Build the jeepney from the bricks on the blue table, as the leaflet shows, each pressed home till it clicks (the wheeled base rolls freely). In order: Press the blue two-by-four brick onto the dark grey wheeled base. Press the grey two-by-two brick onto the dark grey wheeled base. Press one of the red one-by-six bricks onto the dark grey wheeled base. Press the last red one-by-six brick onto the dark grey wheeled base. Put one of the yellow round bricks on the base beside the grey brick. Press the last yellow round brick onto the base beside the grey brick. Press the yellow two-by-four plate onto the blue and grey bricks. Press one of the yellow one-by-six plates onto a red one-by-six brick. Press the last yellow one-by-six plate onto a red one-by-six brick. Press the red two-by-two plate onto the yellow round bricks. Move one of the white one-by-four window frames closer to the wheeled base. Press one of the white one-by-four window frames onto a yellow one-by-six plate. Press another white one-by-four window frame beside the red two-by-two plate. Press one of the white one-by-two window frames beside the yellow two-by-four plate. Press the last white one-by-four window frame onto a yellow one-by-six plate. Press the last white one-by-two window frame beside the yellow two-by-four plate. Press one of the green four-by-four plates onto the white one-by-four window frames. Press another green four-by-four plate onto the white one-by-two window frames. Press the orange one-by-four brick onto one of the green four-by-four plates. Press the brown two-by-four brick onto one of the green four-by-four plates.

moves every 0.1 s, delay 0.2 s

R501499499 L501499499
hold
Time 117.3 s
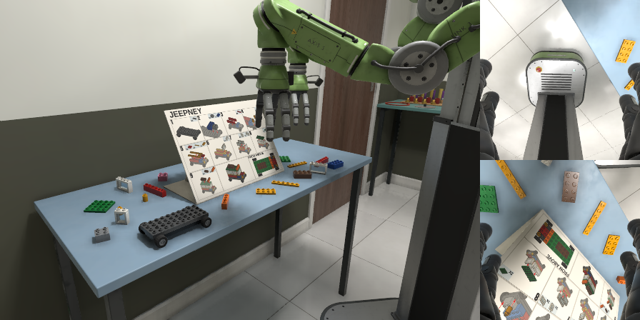C518 R550549519501600499510499401126t518426647i518574647m482574647r482426647e617503484 L520540433500600500490500600126t518574647i518426647m482426647r482574647e586504404

Re499505501
Re498509501 Le499500500
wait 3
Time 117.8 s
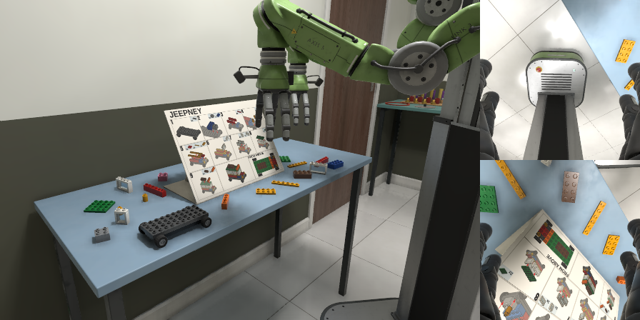C518 R550548519501600500510499401126t518426647i518574647m482574647r482426647e616505484 L520540433500600500490500600126t518574647i518426647m482426647r482574647e586504404

B500500499
B503503494
B508507485
B514512474
B519517464
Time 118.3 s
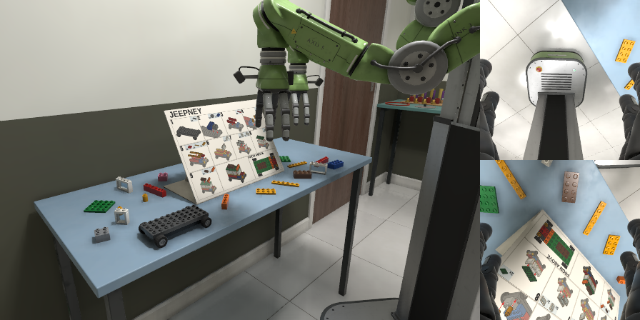C518 R551549520501600499509499400126t518426647i518574647m482574647r482426647e616505483 L519540434500600500491500600126t518574647i518426647m482426647r482574647e584504404

B524521454
R499500498 L499501498 B529525445
B533528438
B536531432
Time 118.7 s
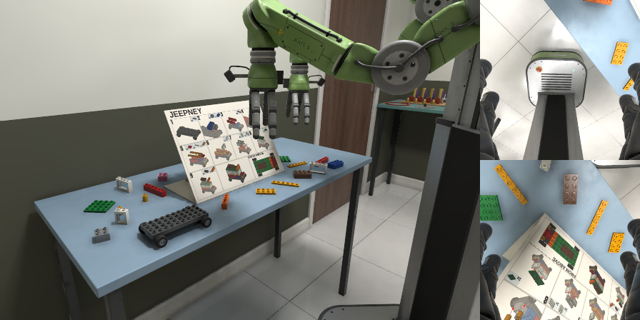C518 R552548520501600499498499400126t518426647i518574647m482574647r482426647e612505476 L511540438500600500503500600126t518574647i518426647m482426647r482574647e571504401

B539533426
B541534421
B543535419
B544536418
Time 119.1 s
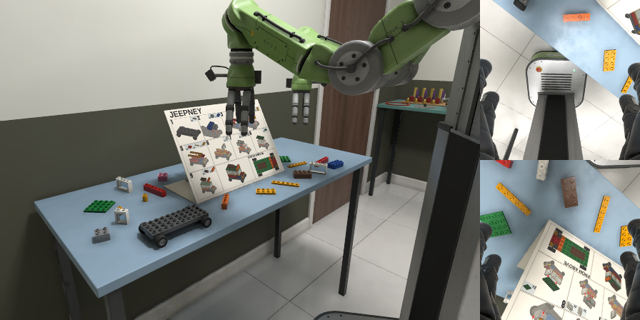C518 R556549521500600499477499403126t518426647i518574647m482574647r482426647e605505465 L499540449500600500523500597126t518574647i518426647m482426647r482574647e549504401

B544536418
B543535420
B541534422
B538532427
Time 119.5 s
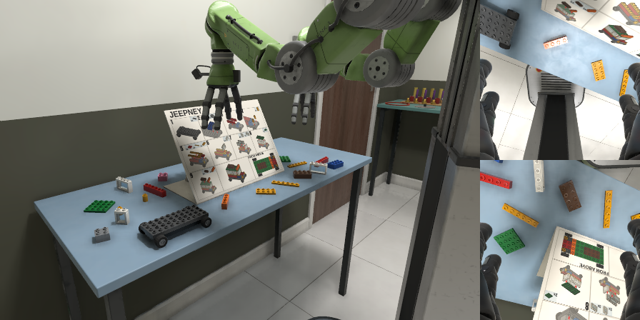C518 R559548521500600499454499411126t518426647i518574647m482574647r482426647e594505455 L487540465500600500546500589126t518574647i518426647m482426647r482574647e524504407

B535530433
B532527440
B528523448
B523520456
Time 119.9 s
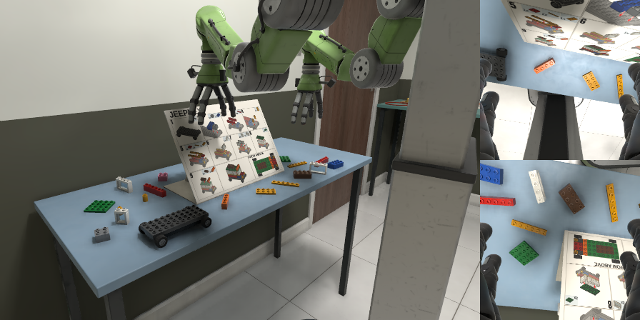C518 R563549521500600499437499422126t518426647i518574647m482574647r482426647e584505449 L480540481501600500564500577126t518574647i518426647m482426647r482574647e505504415

B518516465
B512511476
B507506487
hold
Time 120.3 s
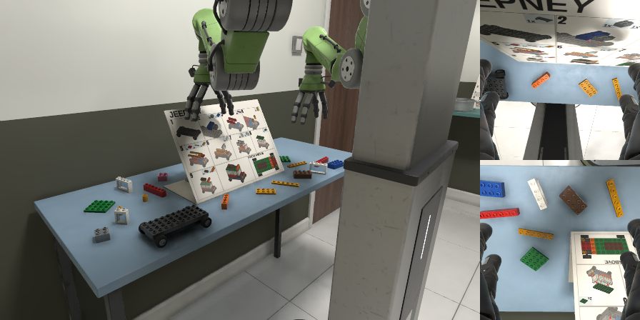C518 R564549520500600499428499431126t518426647i518574647m482574647r482426647e577505446 L478541491501600500572499569126t518574647i518426647m482426647r482574647e496504422

hold
hold
hold
hold
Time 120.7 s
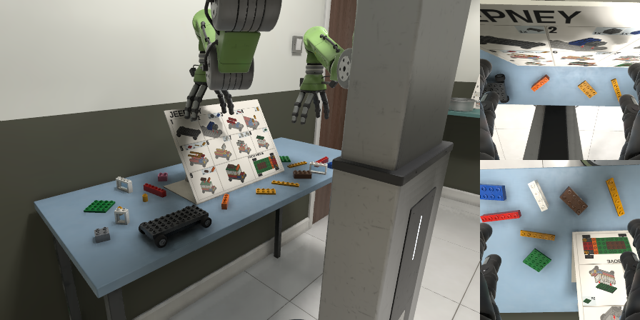C518 R565549520500600499427499432126t518426647i518574647m482574647r482426647e577505446 L478540492500600500573500568126t518574647i518426647m482426647r482574647e495504422

hold
hold
hold
hold
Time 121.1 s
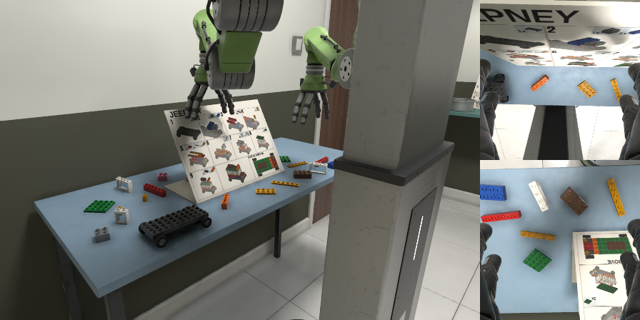C518 R565549520500600499427499432126t518426647i518574647m482574647r482426647e577505447 L478540493501600500573500568126t518574647i518426647m482426647r482574647e495504422

R505499502 L499499493500499500500
R511499506 L496499487500497500500
R519499511e498502505 L491500477500494500500e501500481
R527500516 L488501468500491500500
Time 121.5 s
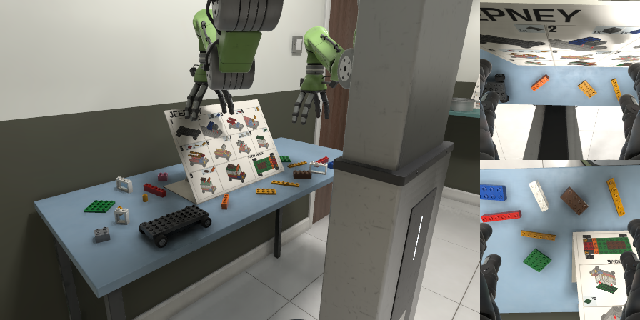C518 R566549521500600499427499432126t518426647i518574647m482574647r482426647e576505448 L478540491500600500573500569126t518574647i518426647m482426647r482574647e495504420

R534500521 L486501461500490500500
R538499523 L484501457500489500500
R539499523 L482501457499487500500
R538499523 L480503459499486500500
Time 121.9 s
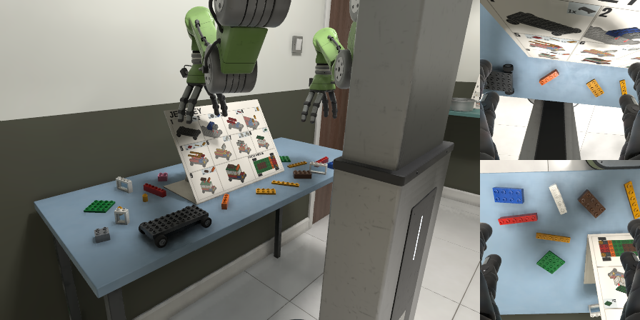C518 R578549529499600499427499432126t518426647i518574647m482574647r482426647e576506456 L472541477501600501563499577126t518574647i518426647m482426647r482574647e496506407

R535499522 L477504462499485500500
R531499520 L474505464499484500500
R523499515 L472505466499483500500
R515498509 L471506467499483501500
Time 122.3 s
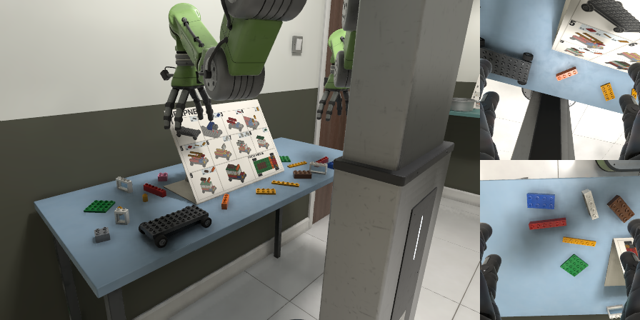C518 R594549539499600498427498432126t518426647i518574647m482574647r482426647e579506467 L463542461501600501546499589126t518574647i518426647m482426647r482574647e498507397

R507498503 L471506467499483501500
R502499500 L472505468499483500500
L472505468500483500500
L472506469500483501500
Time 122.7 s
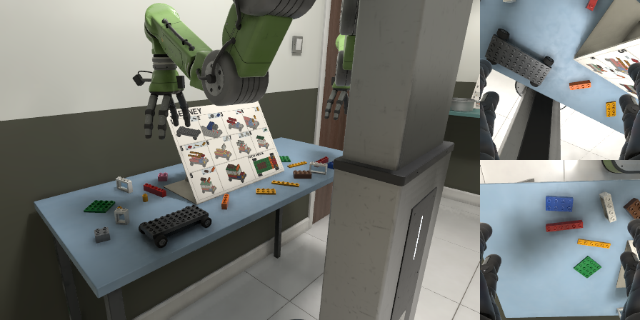C518 R599549542500600499427499432126t518426647i518574647m482574647r482426647e580506471 L451544448501600501522499597126t518574647i518426647m482426647r482574647e498509393

L473506469499483501500
L473506469499483501500
L473506469499483501500
L472505469499483501500
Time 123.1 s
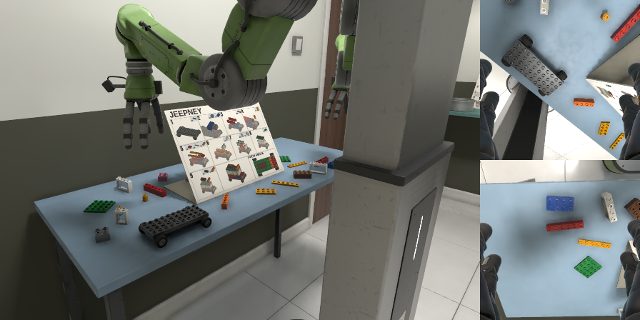C518 R599549542500600499427499432126t518426647i518574647m482574647r482426647e580506470 L439547435501600501497499600126t518574647i518426647m482426647r482574647e497510392

L472505468500483500500
L472504469500484500500
L474504471499485501500
L477503474499486501500
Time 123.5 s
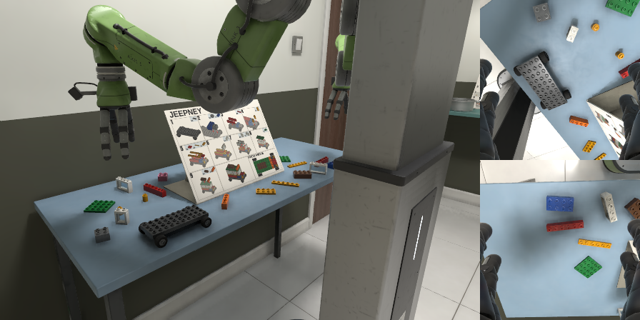C518 R599549542500600499427499432126t518426647i518574647m482574647r482426647e580506470 L427549422501600501472499596126t518574647i518426647m482426647r482574647e492511392

L484502480499490501500
L490501487500494501500
L496500494500497501500
hold
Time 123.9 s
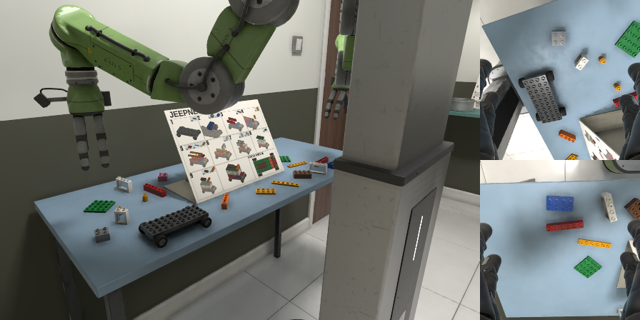C518 R599549542500600499427499432126t518426647i518574647m482574647r482426647e580506470 L419551413500600500456500590126t518574647i518426647m482426647r482574647e488511391

hold
hold
Le505475499
L500500499
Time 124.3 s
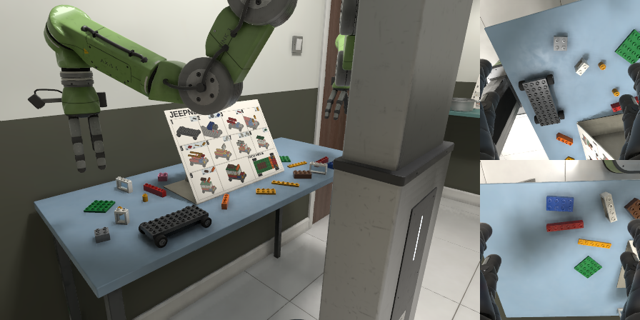C518 R599549542500600499427499432126t518426647i518574647m482574647r482426647e580506470 L418551412500600501454499589126t518574647i518426647m482426647r482574647e488511391

hold
R501499498
hold
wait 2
R500501499 L501501499
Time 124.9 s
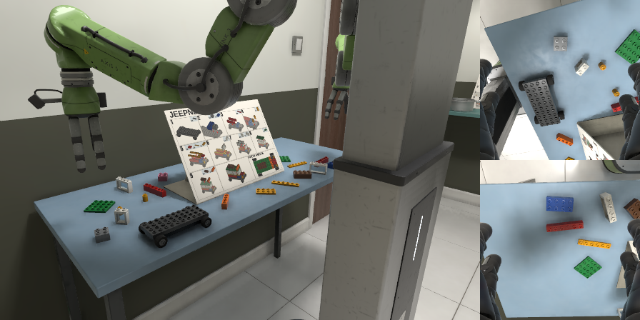C518 R599549542500600499427499432126t518426647i518574647m482574647r482426647e580506470 L418551412500600500454499589126t518574647i518426647m482426647r482574647e488511391

R500508499e500508500 L500508499e499508500
R500516500e500517500 L500516499e499516500
R500523500e500522500 L500523499e500522500
R501525499e500523499 L501525500500500500500e500523500
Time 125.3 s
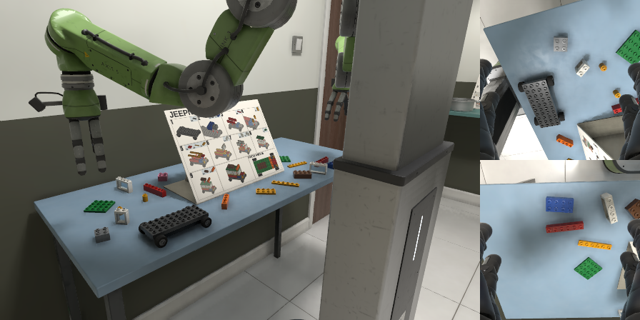C518 R599552542500600499427499432126t518426647i518574647m482574647r482426647e580509470 L418554412500600500454499589126t518574647i518426647m482426647r482574647e488515391

R501524498e500523499 L501524500e500523500
R501522499e500523500 L501522499e500523500
R500519499e500522501 L500519498e499522500
R500512499e500517501 L500512499e498517500
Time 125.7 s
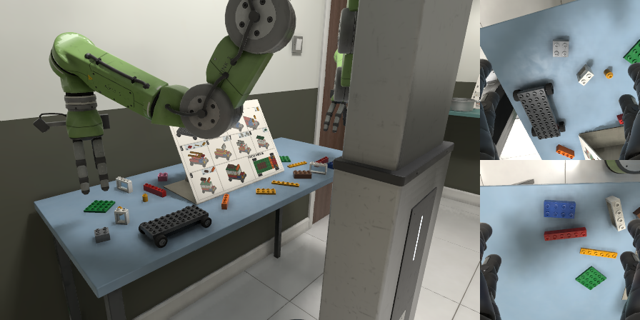C518 R599563542500600499427499432126t518426647i518574647m482574647r482426647e580519470 L418565412500600500454500589126t518574647i518426647m482426647r482574647e488524391

hold
hold
L501500499
hold
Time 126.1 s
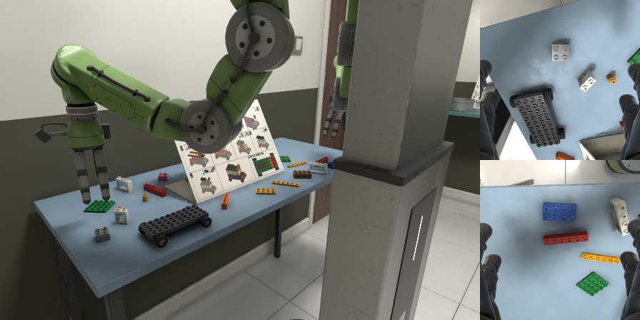C518 R599566542500600499427499432126t518426647i518574647m482574647r482426647e580523470 L418568412500600500454500589126t518574647i518426647m482426647r482574647e488529391

hold
R501501500500502500500t500501500i500499500m500499500r500501500
R501502500500505500500t500503500i500497500m500497500r500503500
R500504499500509500500t500503501i500495502m500495502r500505502
R500505499500512500500t500509503i500487504m500487504r500513504
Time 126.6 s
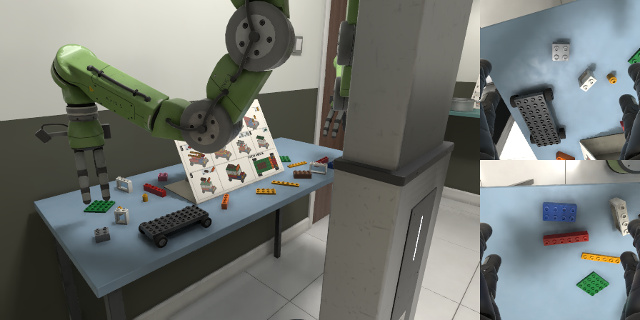C518 R599566542500600499426499433126t518427647i518573647m482573647r482427647e580523470 L418568412500600500454500589126t518574647i518426647m482426647r482574647e488529391

R501507499500515500500t500504500i500497500m500497500r500503500
R501507499500516500500t500505501i500493501m500493501r500507501
R500508499501517500500t500496498i500506497m500506497r500494497
R500508499501517500500t500501499i500501498m500501498r500499498
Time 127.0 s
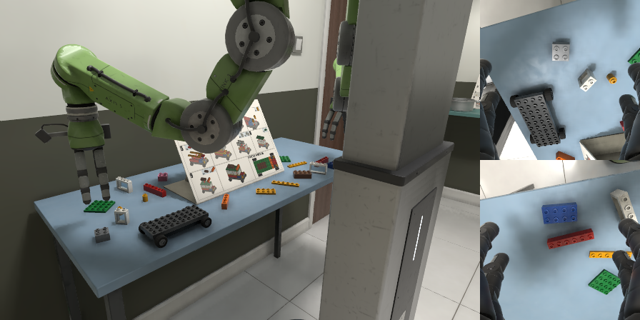C518 R599569542500600499414499448115t518434648i518564649m482564649r482436649e580523470 L418568412500600500454500589126t518574647i518426647m482426647r482574647e488529391

R500508499500517500500t500502498i500500498m500500498r500500498
R501508499500517500500t500505499i500495499m500495499r500505499
R500507500500517500500t500505500
R500507499500517500500t500504500i500496500m500496500r500504500
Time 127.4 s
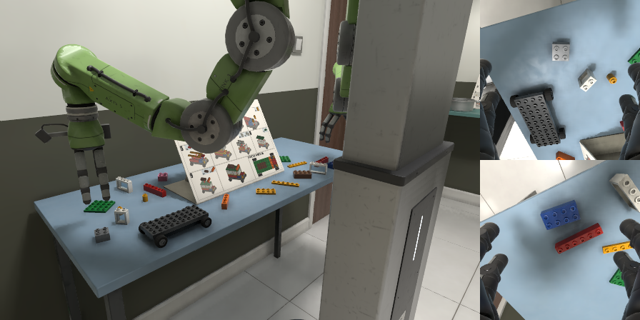C518 R599572542500600499404499471114t518435647i518565647m482565647r482435647e580524469 L418568412500600500454500589126t518574647i518426647m482426647r482574647e488529391

R500508500500517500500i500495500m500495500r500505500
R501508499500517500500t500504500i500495500m500495500r500505500
R501507499501516500500t500508500i500495500m500495500r500505500
R500508499501516500500t500510500i500495500m500495500r500505500
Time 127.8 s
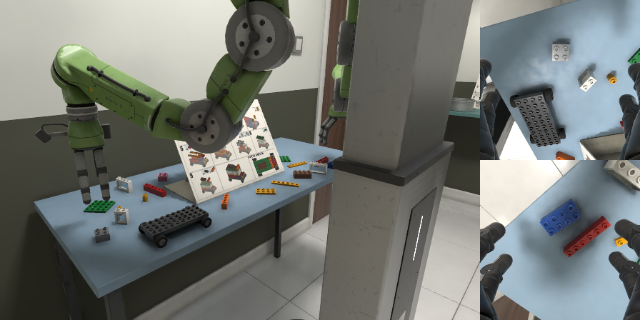C518 R599576542500600499400500496103t518440647i518559647m482559647r482441647e579524469 L418568412500600500454500589126t518574647i518426647m482426647r482574647e488529391

R500508499500517500500i500495500m500495500r500505500
R500508500500517500500t500506500i500495500m500495500r500505500
R501508500500517500500t500504500i500495500m500495500r500505500
R500508499500517500500t500506500i500495500m500495500r500505500
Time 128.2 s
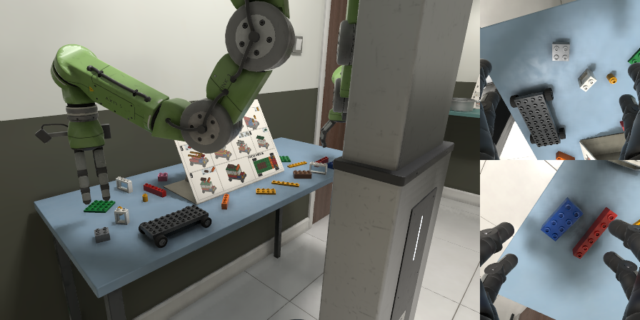C518 R599579542499600499402500521088t518450647i518553647m482553647r482447647e579524468 L418568412500600500454500589126t518574647i518426647m482426647r482574647e488529391

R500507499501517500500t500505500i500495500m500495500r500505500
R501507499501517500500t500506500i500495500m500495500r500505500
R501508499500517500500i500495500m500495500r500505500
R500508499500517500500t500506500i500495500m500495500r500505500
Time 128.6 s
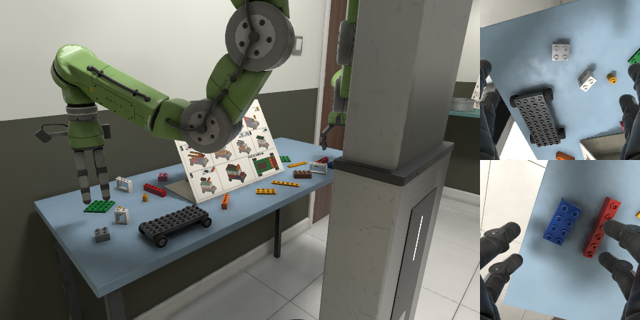C518 R599583542499600500411500545076t518456647i518548647m482548647r482452647e579524468 L418568412500600500454500589126t518574647i518426647m482426647r482574647e488529391

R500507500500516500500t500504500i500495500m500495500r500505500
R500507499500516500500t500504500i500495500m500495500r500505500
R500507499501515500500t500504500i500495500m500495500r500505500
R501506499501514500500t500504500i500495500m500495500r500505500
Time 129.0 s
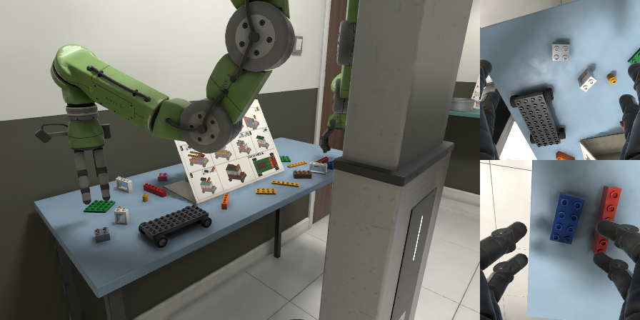C518 R599586542499600499424500565065t518462647i518542647m482542647r482458647e579524468 L418568412500600500454500589126t518574647i518426647m482426647r482574647e488529391

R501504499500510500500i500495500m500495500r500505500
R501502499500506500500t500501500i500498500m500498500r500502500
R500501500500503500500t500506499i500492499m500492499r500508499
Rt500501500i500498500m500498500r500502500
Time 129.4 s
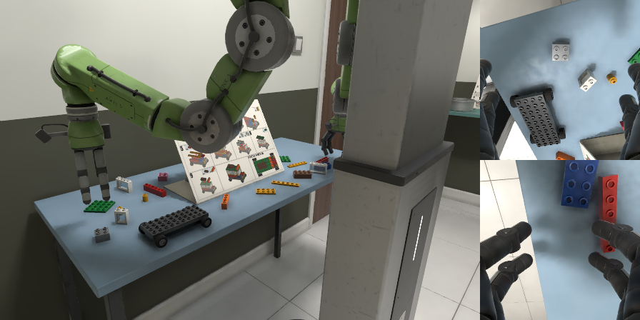C518 R599589542499600500437500578055t518466647i518537647m482537647r482463647e579524468 L418568412500600500454500589126t518574647i518426647m482426647r482574647e488529391

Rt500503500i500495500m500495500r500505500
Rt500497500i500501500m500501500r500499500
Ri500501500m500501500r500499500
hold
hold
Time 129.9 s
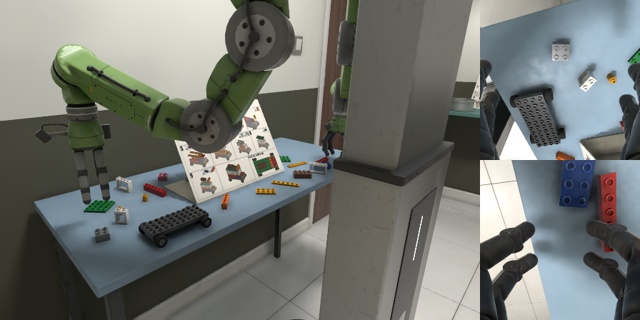C518 R599589542499600500438500579049t518468646i518533646m482533646r482467646e579524468 L418568412500600500454500589126t518574647i518426647m482426647r482574647e488529391

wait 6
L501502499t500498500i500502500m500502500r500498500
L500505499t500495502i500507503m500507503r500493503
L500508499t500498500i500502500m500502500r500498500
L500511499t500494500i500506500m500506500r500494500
